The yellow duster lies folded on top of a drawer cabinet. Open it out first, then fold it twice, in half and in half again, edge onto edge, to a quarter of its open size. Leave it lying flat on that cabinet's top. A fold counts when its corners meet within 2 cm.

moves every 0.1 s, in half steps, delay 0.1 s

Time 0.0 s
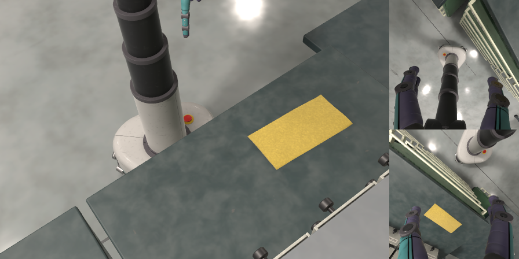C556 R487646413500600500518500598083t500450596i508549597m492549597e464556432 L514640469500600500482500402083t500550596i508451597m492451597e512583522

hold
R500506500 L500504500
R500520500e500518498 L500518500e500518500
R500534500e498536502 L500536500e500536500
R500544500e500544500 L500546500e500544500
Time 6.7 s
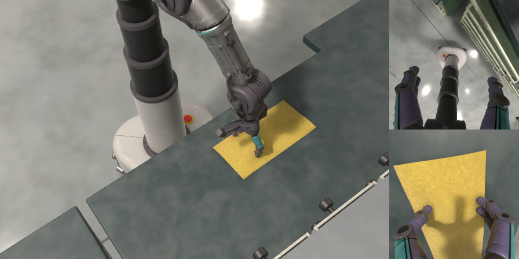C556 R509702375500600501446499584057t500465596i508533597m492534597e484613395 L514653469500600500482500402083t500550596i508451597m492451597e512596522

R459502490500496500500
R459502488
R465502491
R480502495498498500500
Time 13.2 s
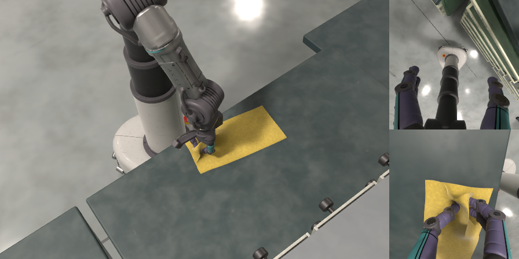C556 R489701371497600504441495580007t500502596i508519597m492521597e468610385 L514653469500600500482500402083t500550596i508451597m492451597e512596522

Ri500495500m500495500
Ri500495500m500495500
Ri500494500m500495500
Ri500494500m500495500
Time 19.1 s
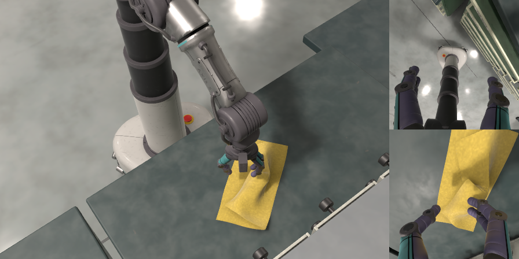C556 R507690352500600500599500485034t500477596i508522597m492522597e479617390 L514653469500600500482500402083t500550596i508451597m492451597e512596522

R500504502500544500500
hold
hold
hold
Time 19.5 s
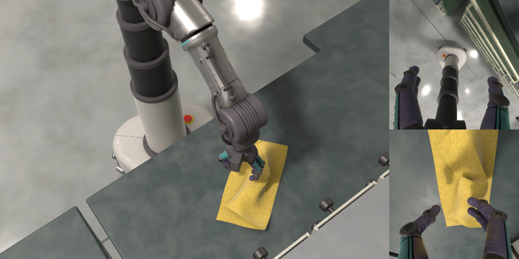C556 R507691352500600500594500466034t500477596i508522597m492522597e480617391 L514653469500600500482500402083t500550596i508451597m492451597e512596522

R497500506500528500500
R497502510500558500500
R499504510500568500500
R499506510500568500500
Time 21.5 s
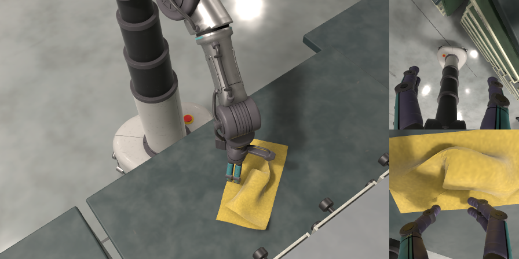C556 R505700358500600500467500406034t500477596i508522597m492522597e488621397 L514653469500600500482500402083t500550596i508451597m492451597e512596522

R500512500
R500506500
hold
hold
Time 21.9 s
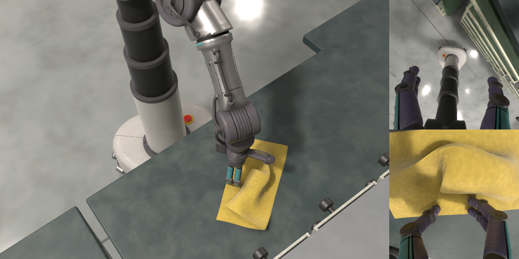C556 R505702358500600500467500406034t500477596i508522597m492522597e488623397 L514653469500600500482500402083t500550596i508451597m492451597e512596522

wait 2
R500502500
hold
R498500502500496500500
R497502504500484500500
R497502506500470500500
R495502507500464500500
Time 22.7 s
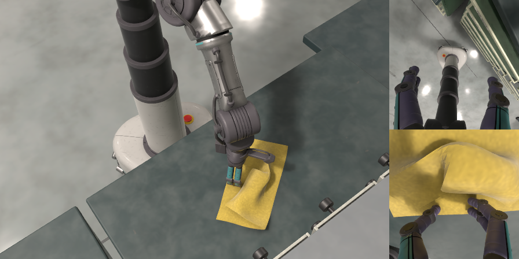C556 R505702359500600500475500403035t500477596i508523597m492522597e488622397 L514653469500600500482500402083t500550596i508451597m492451597e512596522

R495502507500462500500i500499500
R495502505500462500500
R495502507502462500500
R495502507502462500500
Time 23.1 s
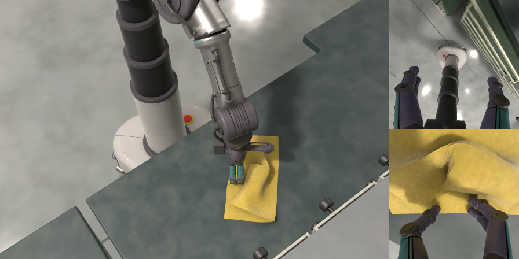C556 R504702360500600499503499400034t500477596i508523597m492522597e487620396 L514653469500600500482500402083t500550596i508451597m492451597e512596522

R495502507500462500500
R495502507500462500500
R495502505502462500500
R495502505502462500500
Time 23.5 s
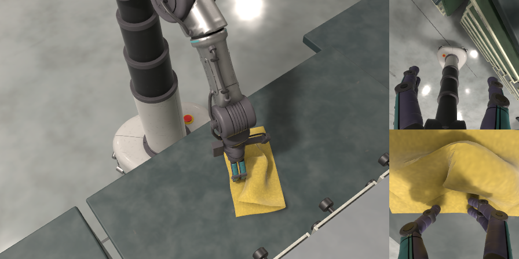C556 R503702362500600500531500405034t500477596i508523597m492522597e485618395 L514653469500600500482500402083t500550596i508451597m492451597e512596522

R495502507500462500500
R495502507500464500500i500498500
R495502507500464500500
R495502507502462500500i500498501m500501500
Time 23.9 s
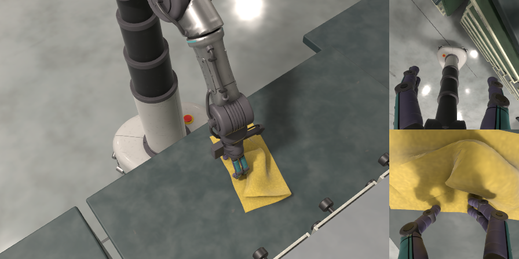C556 R502702363500600499556499417034t500477596i508523597m492522597e484617394 L514653469500600500482500402083t500550596i508451597m492451597e512596522

R495502507502462500500
R495502505500462500500
R495504507500462500500
R493502507500462500500
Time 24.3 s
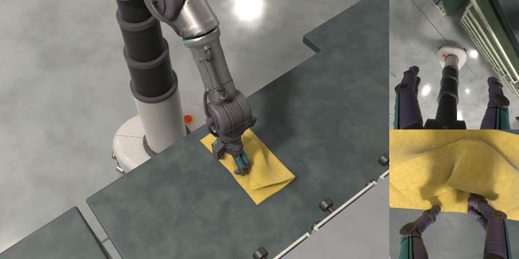C556 R502702364501600499578499437034t500477596i508522597m492522597e482615393 L514653469500600500482500402083t500550596i508451597m492451597e512596522

R493502507502462502500
R495502507502462502500
R495504507500462500500i500499500
R493502507500462500500
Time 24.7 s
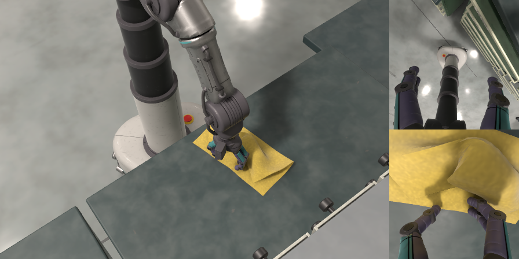C556 R501702366500600500592500462034t500477596i508522597m492523597e481614392 L514653469500600500482500402083t500550596i508451597m492451597e512596522

R493502509500462502500
R490502511500462502500
R488502515500462500500
R483502520500464500500i500501500
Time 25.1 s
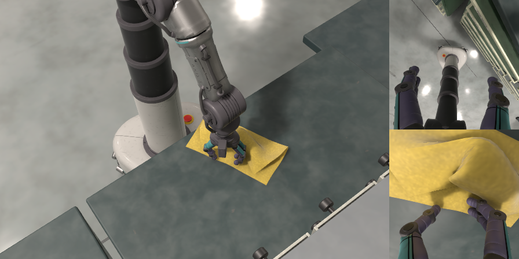C556 R499702368500600500599500490034t500477596i508521597m492523597e479612391 L514653469500600500482500402083t500550596i508451597m492451597e512596522

R481502524500464502500
R478502525500462502500
R476502527502462500500m500499500
R476502527502462500500
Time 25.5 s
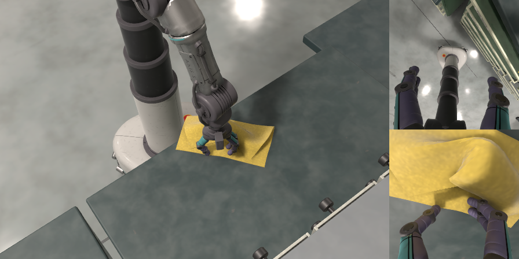C556 R495702373500600500598500518034t500477596i508522596m492523597e477609391 L514653469500600500482500402083t500550596i508451597m492451597e512596522

R476502527500462500500i500500501
R476502527500462502500
R478502527500462502500
R476502527500462500500m500500501
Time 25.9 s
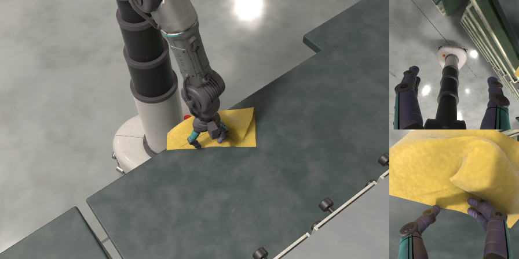C556 R490702379500600500589500545034t500477596i508522597m492522596e476606391 L514653469500600500482500402083t500550596i508451597m492451597e512596522

R476502525500466500500i500501501
R486502516500480500500
R495502505500492502500
hold
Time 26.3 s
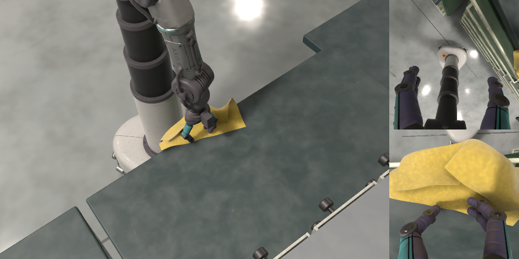C556 R487702383501600500579499562034t500477596i508522597m492522597e476605391 L514653469500600500482500402083t500550596i508451597m492451597e512596522

hold
Rm500501500
hold
hold
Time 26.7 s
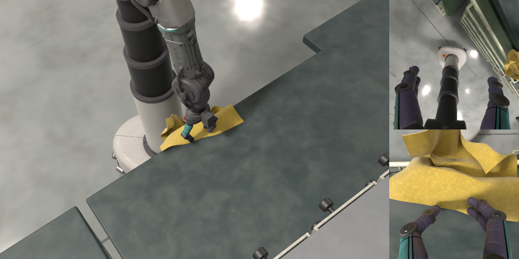C556 R487702383500600500578500562034t500477596i508522597m492522597e476605392 L514653469500600500482500402083t500550596i508451597m492451597e512596522

Ri500502500
hold
hold
Rm500501500
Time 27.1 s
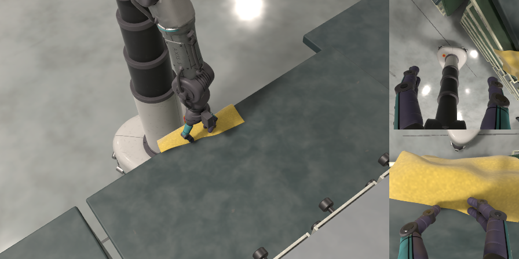C556 R487702383500600500578500562034t500477596i508522597m492522597e476605392 L514653469500600500482500402083t500550596i508451597m492451597e512596522

hold
hold
hold
hold
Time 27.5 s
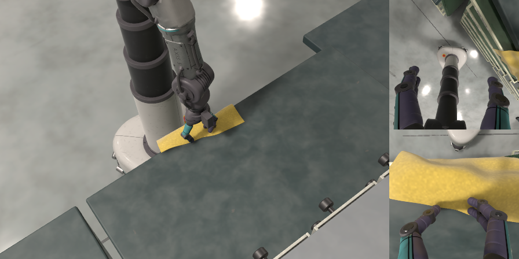C556 R487702383500600500578500562034t500477596i508522597m492522597e476605392 L514653469500600500482500402083t500550596i508451597m492451597e512596522

hold
hold
hold
hold
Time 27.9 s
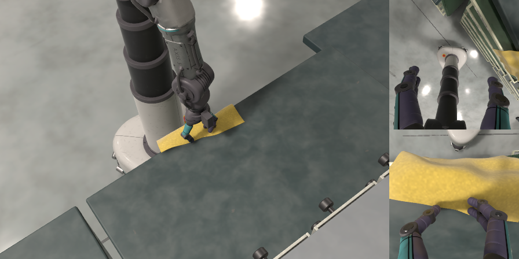C556 R487702383500600500578500562034t500477596i508522597m492522597e476605392 L514653469500600500482500402083t500550596i508451597m492451597e512596522

hold
hold
hold
hold
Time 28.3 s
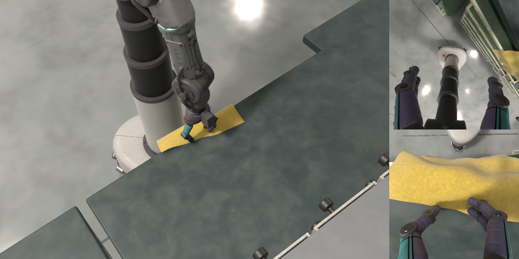C556 R487702383500600500578500562034t500477596i508522597m492522597e476605392 L514653469500600500482500402083t500550596i508451597m492451597e512596522

hold
hold
hold
hold
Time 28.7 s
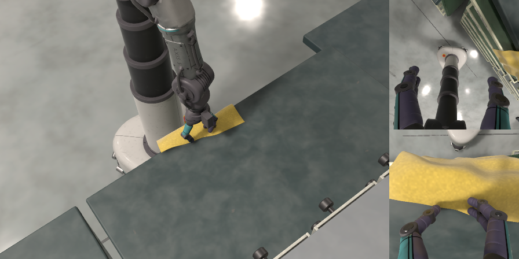C556 R487702383500600500578500562034t500477596i508522597m492522597e476605392 L514653469500600500482500402083t500550596i508451597m492451597e512596522

hold
hold
hold
hold
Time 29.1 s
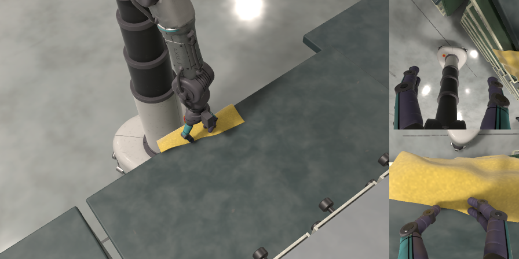C556 R487702383500600500578500562034t500477596i508522597m492522597e476605392 L514653469500600500482500402083t500550596i508451597m492451597e512596522

hold
hold
hold
hold
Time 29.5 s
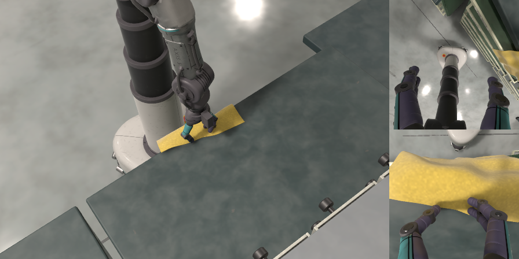C556 R487702383500600500578500562034t500477596i508522597m492522597e476605392 L514653469500600500482500402083t500550596i508451597m492451597e512596522

hold
hold
R505504491500498500500
R515504480500494500500
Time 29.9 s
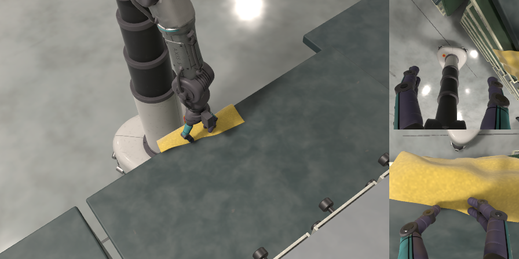C556 R487702383500600500578500562034t500477596i508522597m492522597e476606391 L514653469500600500482500402083t500550596i508451597m492451597e512596522

R522502473500492500500i500501501
R522502469498492500500
R522502469498492500500
R522504469500490500500
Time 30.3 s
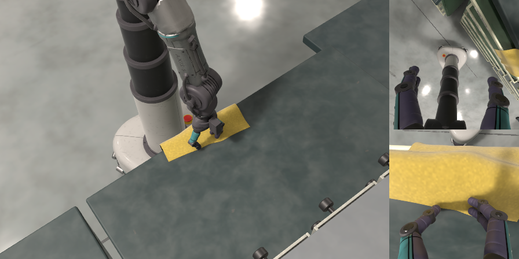C556 R491702377501600500574500567035t500477596i508523597m492523597e474608389 L514653469500600500482500402083t500550596i508451597m492451597e512596522

R522504469500490502500
R523502467498492502500
R525502467498492500500m500499501
R522502469500492500500
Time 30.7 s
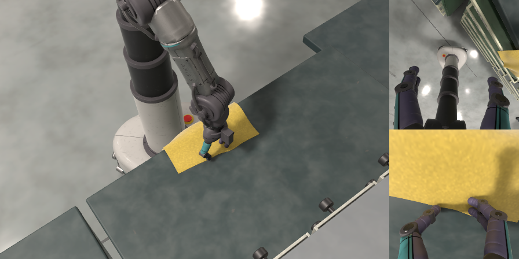C556 R496702370500600500569500572035t500477596i508523597m492523597e473612387 L514653469500600500482500402083t500550596i508451597m492451597e512596522

R515502478500494500500m500499500
hold
hold
Ri500499500
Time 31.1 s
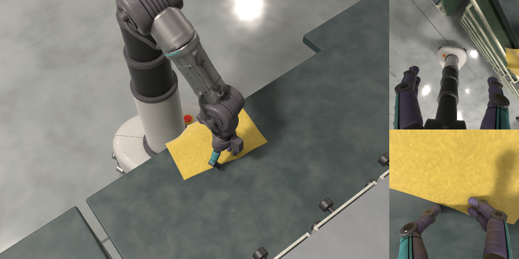C556 R499702367500600500566500575035t500477596i508523597m492522597e473614386 L514653469500600500482500402083t500550596i508451597m492451597e512596522

hold
hold
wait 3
R505502495
R518502486496500499500
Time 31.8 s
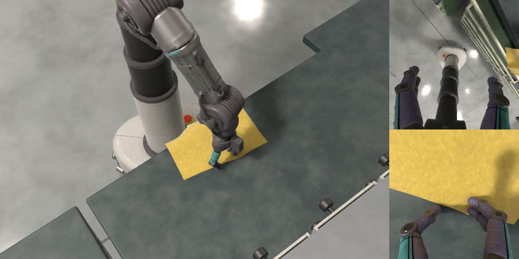C556 R499702367500600500566500575034t500477596i508523597m492522597e473615386 L514653469500600500482500402083t500550596i508451597m492451597e512596522

R529502478494500497500
R533502476494500497500
R533500476494502497500
R534500474494502497500
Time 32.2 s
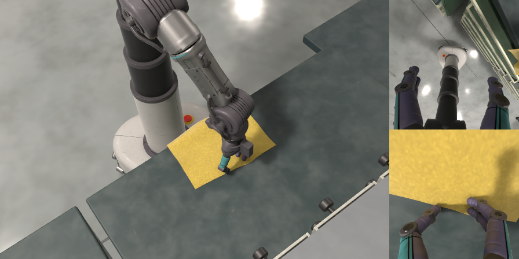C556 R506702362502600497566501575033t500477596i508521597m492522597e476619387 L514653469500600500482500402083t500550596i508451597m492451597e512596522

R534500474494500497500
R533500476494500497500
R529500480i500501500
R515500490498500498500i500502500
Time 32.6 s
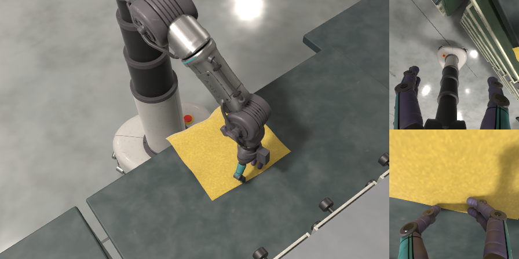C556 R513702357504600493566502575033t500477596i508521597m492522597e479625389 L514653469500600500482500402083t500550596i508451597m492451597e512596522

hold
Ri500502501
hold
Ri500502501
hold
R500496502t500498500i500505500m500503500
